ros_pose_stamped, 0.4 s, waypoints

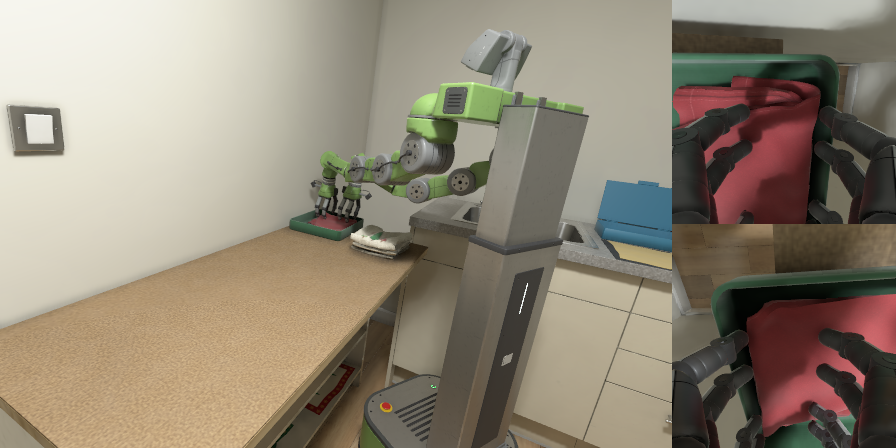R 657 41 50, 8 7 -99, -50 86 1, 61, tips 18 -38 147, 18 38 146, -18 39 146, -18 -38 146. L 756 100 48, 18 -10 -98, 50 -85 18, 60, tips 18 38 147, 18 -38 147, -18 -38 147, -18 38 146. Base. Camera -631 944 466, 80 -53 -28, -52 -85 10
right_pose: {position: {x: 0.6570, y: 0.0408, z: 0.0495}, orientation: {x: -0.259, y: 0.964, z: 0.021, w: 0.050}}
right_gripper: {position: 0.0610}
right_thumb: {thumb_x: 0.0183, thumb_y: -0.0385, thumb_z: 0.1465}
right_index: {index_x: 0.0184, index_y: 0.0385, index_z: 0.1464}
right_middle: {middle_x: -0.0184, middle_y: 0.0387, middle_z: 0.1460}
right_ring: {ring_x: -0.0184, ring_y: -0.0383, ring_z: 0.1463}
left_pose: {position: {x: 0.7557, y: 0.1002, z: 0.0479}, orientation: {x: 0.959, y: 0.264, z: 0.074, w: 0.072}}
left_gripper: {position: 0.0605}
left_thumb: {thumb_x: 0.0183, thumb_y: 0.0384, thumb_z: 0.1466}
left_index: {index_x: 0.0184, index_y: -0.0381, index_z: 0.1469}
left_middle: {middle_x: -0.0184, middle_y: -0.0381, middle_z: 0.1467}
left_ring: {ring_x: -0.0184, ring_y: 0.0381, ring_z: 0.1464}
base: {forward: 0.0000, left: 0.0000, turn_left: 0.000}

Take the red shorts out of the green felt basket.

right_pose: {position: {x: 0.6360, y: 0.0765, z: 0.1495}, orientation: {x: -0.257, y: 0.965, z: 0.036, w: 0.045}}
right_gripper: {position: 0.0605}
right_thumb: {thumb_x: 0.0183, thumb_y: -0.0382, thumb_z: 0.1465}
right_index: {index_x: 0.0184, index_y: 0.0382, index_z: 0.1464}
right_middle: {middle_x: -0.0184, middle_y: 0.0384, middle_z: 0.1461}
right_ring: {ring_x: -0.0184, ring_y: -0.0378, ring_z: 0.1463}
left_pose: {position: {x: 0.7346, y: 0.1346, z: 0.1481}, orientation: {x: 0.959, y: 0.264, z: 0.074, w: 0.072}}
left_gripper: {position: 0.0603}
left_thumb: {thumb_x: 0.0185, thumb_y: 0.0390, thumb_z: 0.1466}
left_index: {index_x: 0.0184, index_y: -0.0380, index_z: 0.1470}
left_middle: {middle_x: -0.0184, middle_y: -0.0380, middle_z: 0.1468}
left_ring: {ring_x: -0.0184, ring_y: 0.0384, ring_z: 0.1464}
